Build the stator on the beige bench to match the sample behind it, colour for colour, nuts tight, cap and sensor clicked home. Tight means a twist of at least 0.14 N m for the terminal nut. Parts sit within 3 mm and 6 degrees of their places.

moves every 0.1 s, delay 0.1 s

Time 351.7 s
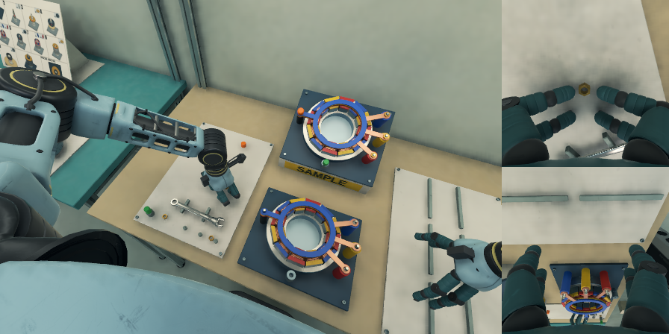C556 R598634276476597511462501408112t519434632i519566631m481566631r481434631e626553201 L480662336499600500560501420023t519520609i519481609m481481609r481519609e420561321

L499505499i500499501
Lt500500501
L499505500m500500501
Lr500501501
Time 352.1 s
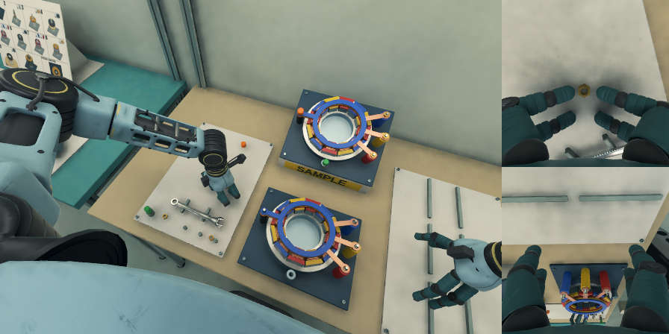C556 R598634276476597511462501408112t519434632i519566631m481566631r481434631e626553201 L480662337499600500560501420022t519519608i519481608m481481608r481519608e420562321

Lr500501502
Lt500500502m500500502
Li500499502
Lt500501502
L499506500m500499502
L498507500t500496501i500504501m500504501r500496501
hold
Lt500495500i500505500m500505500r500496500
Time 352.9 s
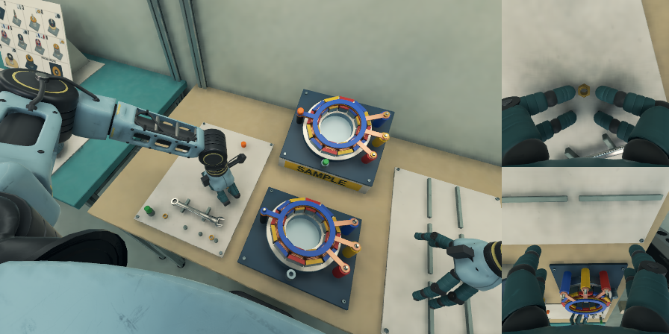C556 R598634276476597511462501408112t519434632i519566631m481566631r481434631e626553202 L480662337499600500559501420016t519516608i519483608m481484608r481516608e420562322

Lt500496501i500504501m500504501r500496501
L498507499t500496501i500504501m500504501r500496501
Lt500496501i500504501m500504501
Lt500502501i500498501m500504501r500496501
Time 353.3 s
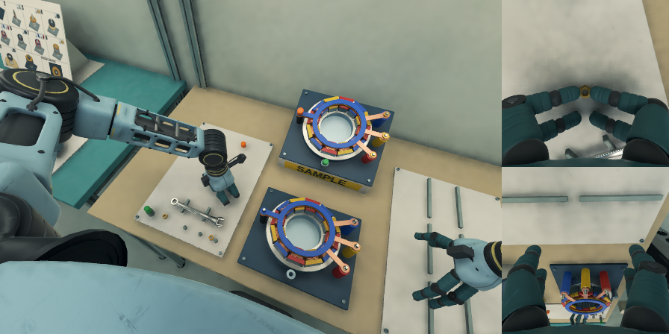C556 R598634276476597511462501408112t519434632i519566631m481566631r481434631e626553202 L480662337499600500560501420008t519511608i519487608m481489608r481512608e420562322

Li500498501m500504501r500496501
Lm500504501r500496501
Lm500503502r500497502
Lm500503502r500497502
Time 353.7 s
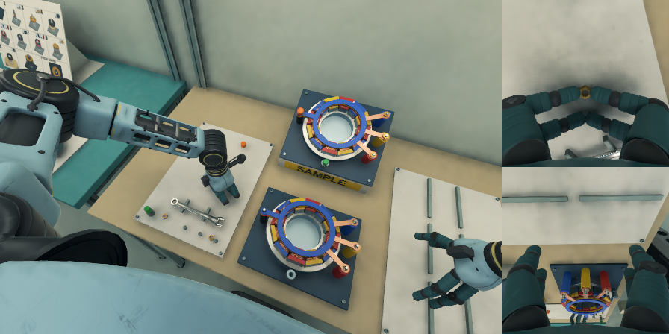C556 R598634276476597511462501408112t519434632i519566631m481566631r481434631e626553202 L480662337499600500560501420010t519513607i519487607m481494608r481506608e420562321

Li500499501m500499501r500501501
Lt500499501i500502500m500501500r500499500
L498505499t500499500i500503499m500502499r500499499
L498502499
L497498499
L497494499i500502500r500498500
L498490499
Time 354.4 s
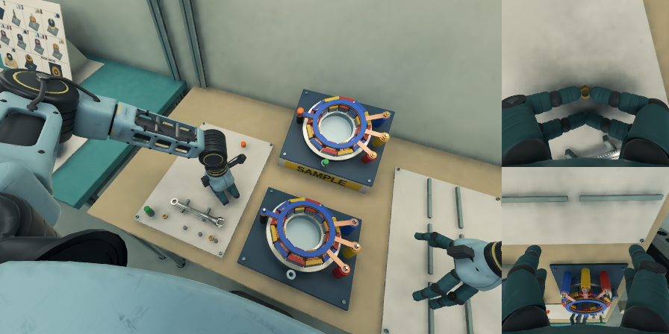C556 R598634276476597511462501408112t519434632i519566631m481566631r481434631e626553201 L480662337499600500560501420009t518512607i519487607m481494607r481507607e420562321

L499491499t500498500
Li500502500
Lm500503499r500497499
Lt500497502i500502502m500502501r500497501
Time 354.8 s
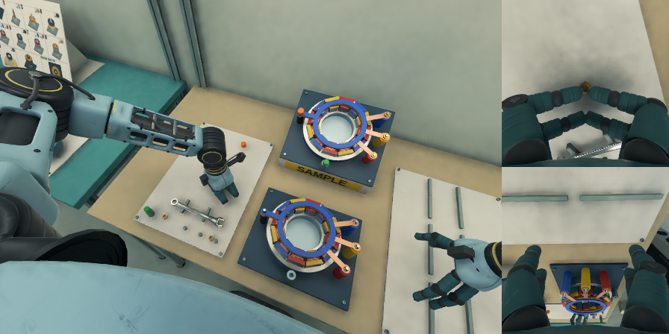C556 R598634276476597511462501408112t519434632i519566631m481566631r481434631e626553201 L480660336499600500560501420005t519511607i519490607m481494608r481507608e419561321

Lt500497502i500503502
Lt500496501i500503502
Lt500495500i500504501
L499499499t500499499i500501500
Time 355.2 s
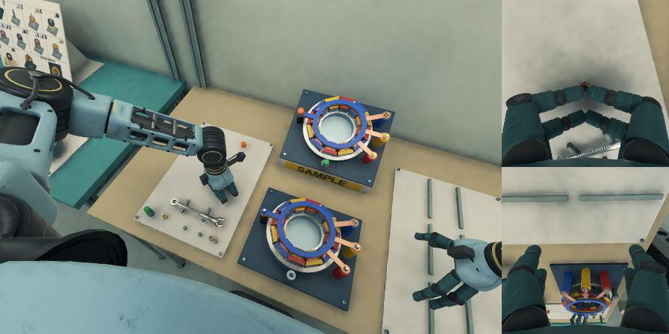C556 R598634276476597511462501408112t519434632i519566631m481566631r481434631e626553201 L480660336499600500560501420000t519507609i519492609m481493610r481506610e419561320

Lt500498499i500503498m500505497r500495497
Lt500498498i500504497m500507496r500494496
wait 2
L500492500
L500484500e496490499
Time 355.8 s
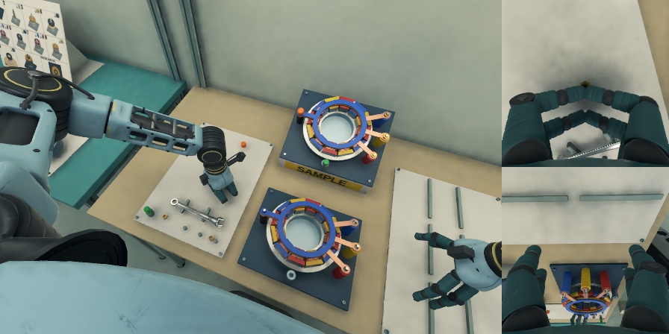C556 R598634276476597511462501408112t519434632i519566631m481566631r481434631e626553201 L480660336499600500560501420000t519506609i519494609m481494610r481506610e419561320

L500478500503504496500e489487496
L500476500505508492500
L499478500507512489500
L499478499508513487500
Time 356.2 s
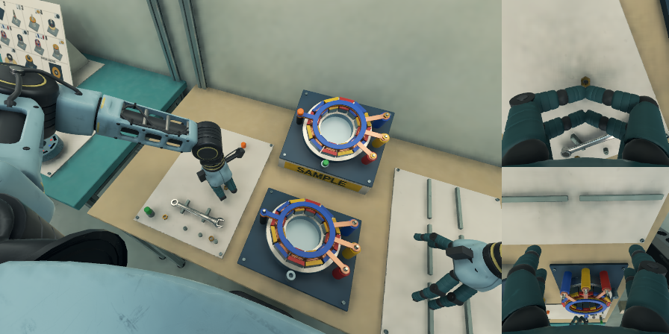C556 R598635276476597511462501408112t519434632i519566631m481566631r481434631e626553201 L480653337505600504554501416000t519506609i519494609m481494610r481506610e414557318

L499484499507511489500
hold
hold
hold
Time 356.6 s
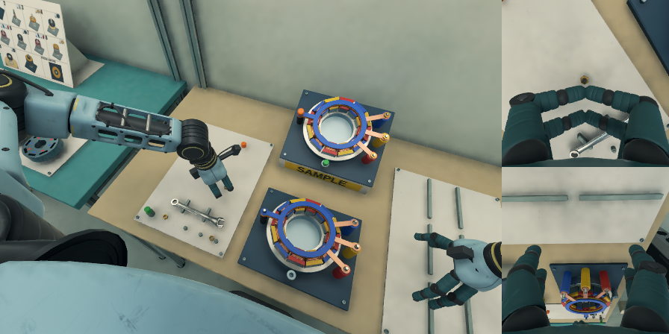C556 R598635276476597511462501408112t519434632i519566631m481566631r481434631e626553201 L481649337515598509546501411000t519506609i519494609m481494610r481506610e408556314

hold
hold
hold
Lt500501503i500498505m500501503r500499503
Lt500518518i500481519m500482518r500518518
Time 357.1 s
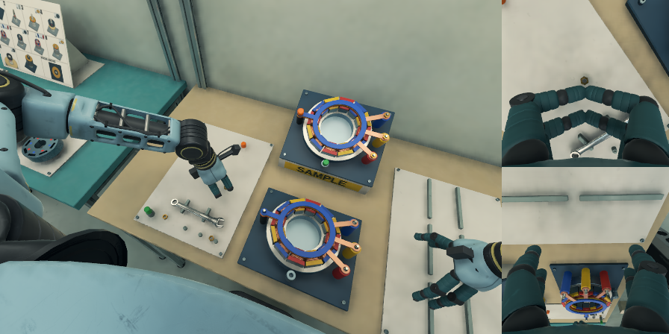C556 R598635276476597511462501408112t519434632i519566631m481566631r481434631e626553201 L481649337515598509546501411000t519506609i519493609m481494611r481506611e408556314

Lt500541524i500457524m500457523r500543523
Lt500552518i500445517m500444516r500556516
Lt500544506m500454506
hold
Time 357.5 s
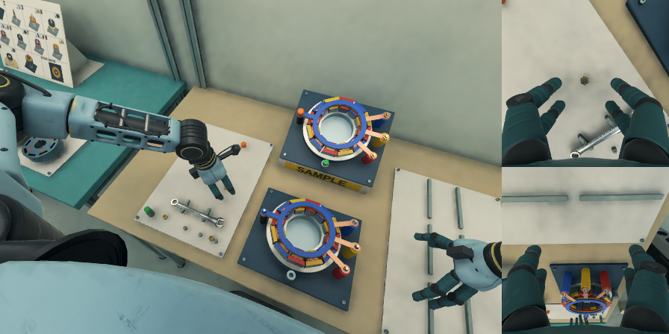C556 R598635276476597511462501408112t519434632i519566631m481566631r481434631e626553201 L481649337515598509546501411095t518556633i519445633m481446633r481554633e408556314

Lt500510498i500489498m500488498r500512498
Li500495499
Lt500498499i500500499m500500499r500501499
L500499499501502498500t500496501i500506502m500505502r500494502
L499499500502505495500t500497500i500503500m500503500r500497500
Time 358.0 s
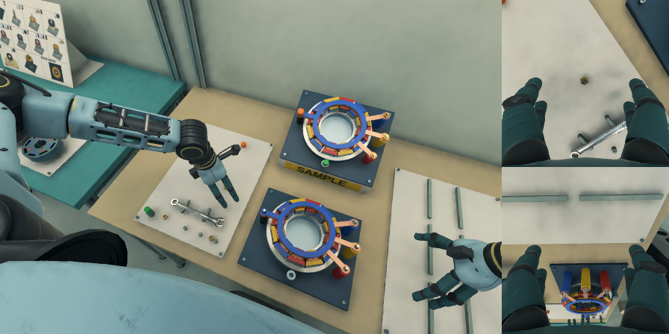C556 R598635276476597511462501408112t519434632i519566631m481566631r481434631e626553201 L481649337515598509546501411112t518565631i519436631m481436631r481565631e408556314

L499498500504509491500t500496500i500504500m500504500r500496500
L499497501505511487500t500492499i500507499m500507499r500493499
L499497501506513485500t500498501i500503501m500502501r500497501
L499497501506514484500t500498499i500501499m500501499r500499499
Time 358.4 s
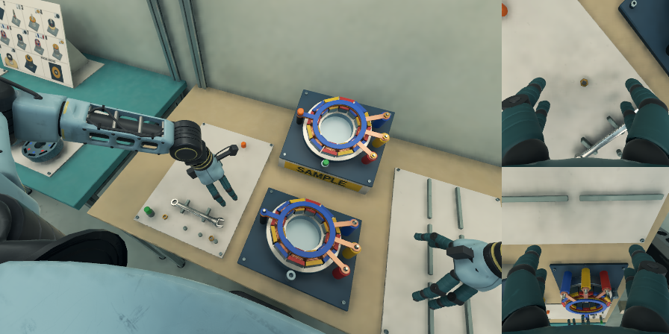C556 R598635276476597511462501408112t519434632i519566631m481566631r481434631e626553201 L481648338525596511538500408099t518558631i519442632m481442632r481558632e403556310

L500497501505515483500t500496499i500503499m500508499r500497499
L500497501505515483500t500490499i500509499m500509499r500491499
L500497501504515483500t500488500i500511500m500510500r500489500
L500497501504515483500t500498500i500502500m500501500r500498500
